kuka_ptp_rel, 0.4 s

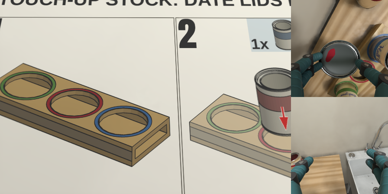R joints 41 57 15 130 60 -82 113, 498 -276 362, 88 33 -34, 35 -94 1, 112, tips 0 -65 145, 12 64 146, -12 64 147. L joints 74 76 -49 89 -87 102 -93, 482 378 178, 0 -1 -100, -55 -84 0, 68, tips 0 42 145, 12 -43 147, -12 -44 147. Torso joints 482. Base. Head 28 22. Camera 190 44 214, 82 44 -37, 47 -88 0

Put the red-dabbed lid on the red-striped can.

R: PTP_REL {A1 0.27, A2 0.17, A3 0.17, A4 0.11, A5 0.14, A6 -0.13, A7 0.14}
R: GRIP(111.8)
L: PTP_REL {A1 11.60, A2 -13.20, A3 -7.99, A4 -7.93, A5 -0.94, A6 0.50, A7 7.04}
L: GRIP(53.2)
SET_torso({t1 -0.9})
